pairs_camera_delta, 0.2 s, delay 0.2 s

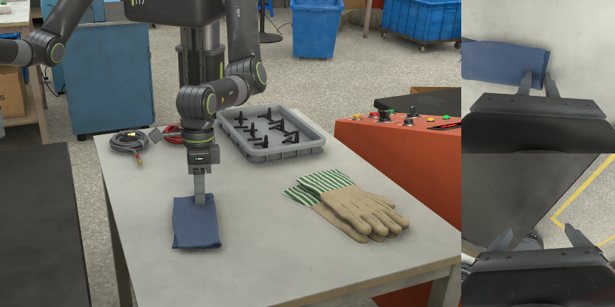R -637 -64 1253, 0 89 45, -91 -19 38, 110. L -67 92 1058, 1 94 33, -11 -33 94, 26. Camera 570, 0 -90 -45

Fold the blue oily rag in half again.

R: position x=+0 y=+0 z=+0 | L: position x=+1 y=+4 z=-7 rotation rx=+0.2 ry=+0.0 rz=+0.0 grip=-18
